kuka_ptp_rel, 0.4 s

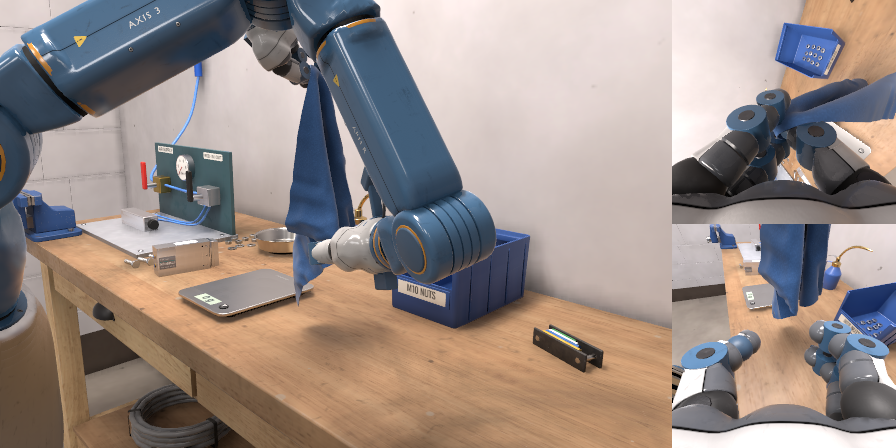R joints 66 35 -36 104 71 100 -75, 197 -535 194, 87 38 -31, 40 -92 0, 44, tips 0 -34 116, 15 33 117, -15 33 117. L joints -62 63 13 52 -48 41 63, 369 -473 418, 50 -59 -64, -68 19 -71, 0, tips 0 1 114, 21 -3 117, -22 0 115. Torso joints 288. Camera -481 -541 385, 97 4 -23, 4 -100 0

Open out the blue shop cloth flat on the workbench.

R: PTP_REL {A1 0.36, A2 0.66, A3 0.38, A4 2.31, A5 1.84, A6 -1.42, A7 -1.78}
R: GRIP(44.6)
L: PTP_REL {A1 -0.99, A2 1.20, A3 -1.27, A4 -3.27, A5 4.24, A6 5.04, A7 10.42}
L: GRIP(0.2)
